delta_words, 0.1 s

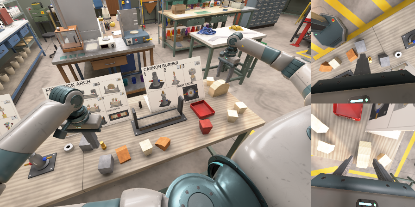R 448 556 854, 0 100 0, -40 0 92, 78. L -273 526 326, 1 100 0, -100 1 2, 0. Base. Camera 693, -3 68 74, 100 4 0

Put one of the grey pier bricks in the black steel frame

R right 1 down 2 away 2 tipaway 0 L down 3 tipaway 0 open 40 B500500500
